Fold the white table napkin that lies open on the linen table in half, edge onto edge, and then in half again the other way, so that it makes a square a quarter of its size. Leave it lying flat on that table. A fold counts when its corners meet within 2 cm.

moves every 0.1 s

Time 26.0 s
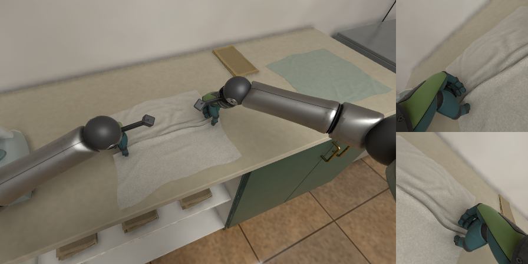C550 R510635377500600501457499590025t515526625i521566626m504565625r488565622l472568609e591577306 L441634345500600500542500409025t515474625i521434626m504435625r488434622l472432609e380598274

Rt500505500i500494500m500495500r500495500l501494500 Lt500494500m500505500r500505500l501506500
Rt500505500i500494500m500495500r500495500l500494500 Lt500494500i500506500m500505500r500505500l500505500
Rt500505500i500494500m500495500r500494500l500495500 Lt500494500i500506500m500505500r500506500l500505500
Rt500505500i500494500m500495500r500494500l500494500 Lt500493499i500506500m500505500r500506500l500505500
R500504500t500506500i500494500m500495500r500494500l500494500 L500504500t500492499i500506500m500505500r500506500l500505500
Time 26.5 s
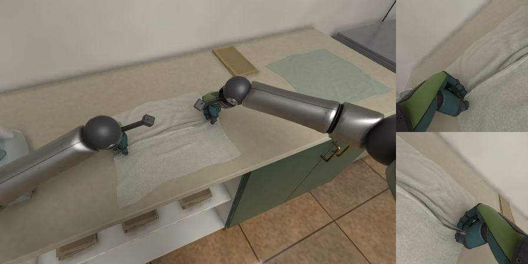C550 R510635377500600501457499590011t515532625i521558626m504558625r488557622l472559609e591577306 L441634345500600500542500409010t515467625i521442626m504443625r488443622l472441609e380597275

Rt500506500i500494500m500495500r500494500l500494500 Lt500492499i500506500m500505500r500506500l500505500
Rt500506500i500493500m500495500r500494500l500494500 Li500506500m500505500r500506500l500505500
Rt500506500i500493499m500495500r500494500l500494500 Lt500496500i500507499m500505500r500506500l500506500
Rt500507500i500493499m500494500r500495499l500495500 Lt500496500i500507499m500506500r500506500l500506500
Rt500508499m500494499 Lt500495500i500503499m500506500l500505500
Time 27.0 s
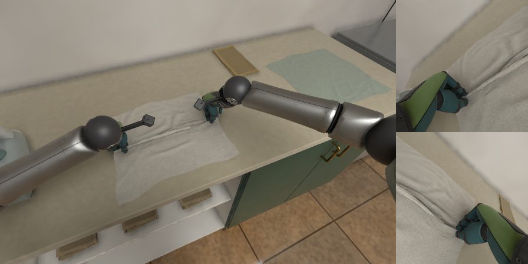C550 R509635377500600500457500590000t515537626i521550626m503551626r488549622l472550610e591577307 L441634345500600500542500409000t515462625i522448626m504449626r487451622l472448610e380597275

Ri500497499m501498499 Lt500494499i499504499m500501499
Rt502523491i499489496m501495497 Lt502479492i498513495m501505497
R501502500t505537482i498481492m501491495 L500501499t504465483i497521491m501509495
R500498500499500500500t506544475i497477488m501488493 L500497499t506458476i497526487m501513493
R500489500i497477488 L500489500m501512493
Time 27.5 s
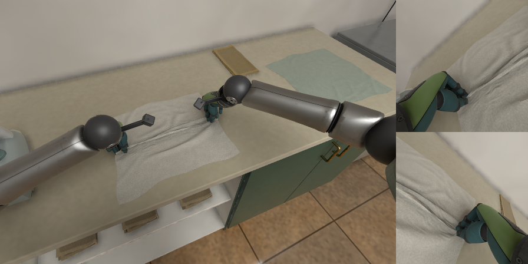C550 R509634377500600499457501590000t513540625i521549625m503550626r488547621l472549610e591577306 L441633344500600499542499409000t515460625i522449626m504452625r488453622l472451609e380597275

R501481500e502487503 L500481500
R501477500 L500478500
R500479500m501487493 L500479500
R500485500 L500485500
R500494500
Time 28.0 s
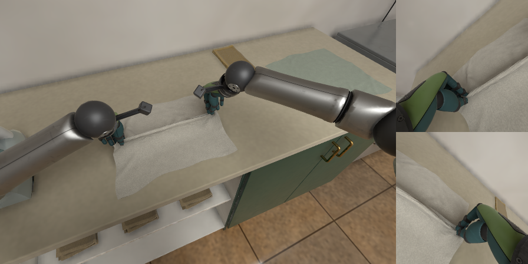C550 R510624377500600499457500590000t514541625i521549625m508551626r488547621l472549610e592571307 L441623344500600499542499409000t515460625i522448626m503453625r488453622l472451609e380594277

hold
L500500500
hold
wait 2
R502508497 L501508497
R503516494 L503516494
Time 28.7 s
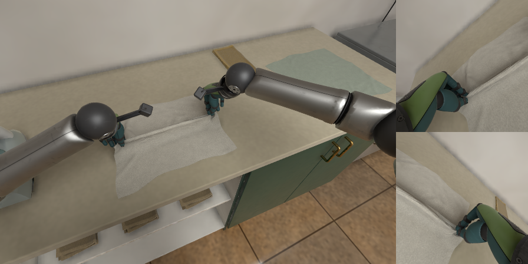C550 R510625376500600500457500590000t514541625i521549625m508552626r488547621l472549610e592572307 L442624344500600499542499409000t515460625i522448626m503453625r488453622l472451609e380595277

R503518493 L503518493
R503516494 L503516494
R502512496 L502512495
R502507497 L501507497
L500503499
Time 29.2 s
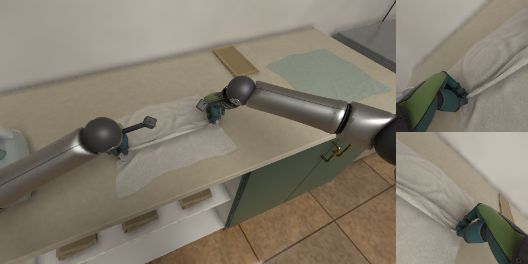C550 R511633373500600499457500590000t514541625i521549625m508552626r488547621l472549610e594576305 L443632341500600499542499409000t515460625i522448626m503453625r488453622l472451609e380598274

R500501500
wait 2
Rt506540477i497478489 Lt506460477r500499500
Rt504527486i499491496m496494495r499506501l499506501 Lt504473486i498514493m501501497r499493501l499494501
Rt501500497i500509500m497508499r499514501l498517501 L500499500t501499497i499495499m501487501r499482501l498482501
Rt501480500i500519500m498516499r499523501l500525500 Lt500519500i499480499m499474502r500475500l499475500e498496501
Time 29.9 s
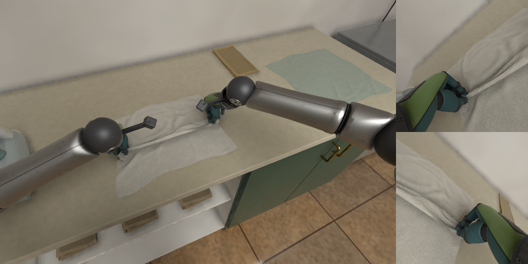C550 R511633374500600499457500590000t514543623i522551626m505555626r487553622l471555610e594576305 L443632341500600499542499409000t515458623i522446626m503449624r487446623l471444610e380598274

R500499500t501474501i499520500m499521500l501518499 Lt500525501i499480500m501479501r500479500l501482499
Rt500477501i499521499m499516500r501510499 Lt500523501i499482499m501485499r501489499
Rt500491500i499511500m499508500r501507499l501505499 Lt500509500i500493499m501494499r501496499l502495499
Ri500504500 Li500498500m500497500
Rt500501500 Lt500499500
